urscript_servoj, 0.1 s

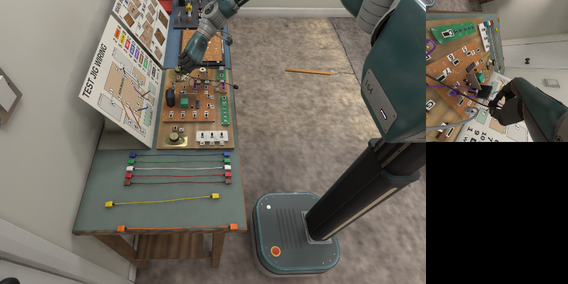R joints 84 76 -122 77 -4 38 14, 541 -414 912, 69 0 -72, 0 100 0, 2, tips 17 35 124, 17 60 125, 7 45 63, -10 42 56, -22 42 51. Torso joints 777. Base. Camera 455 369 1550, -3 -57 -82, -100 3 1
servoj([1.4661, 1.3214, -2.1319, 1.3468, -0.0631, 0.6699, 0.2453])
rq_move(249)
set_thumb([0.017, 0.035, 0.124])
set_index([0.017, 0.060, 0.125])
set_middle([0.007, 0.045, 0.063])
set_ring([-0.010, 0.042, 0.056])
set_little([-0.022, 0.042, 0.051])
set_torso([0.777])
set_base([0.000, 0.000, 0.0000])

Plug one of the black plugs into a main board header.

servoj([1.4659, 1.3166, -2.1306, 1.3432, -0.0584, 0.6686, 0.2424])
rq_move(255)
set_thumb([0.020, 0.060, 0.113])
set_index([0.020, 0.037, 0.115])
set_ring([-0.010, 0.042, 0.057])
set_base([0.000, 0.000, -0.0001])
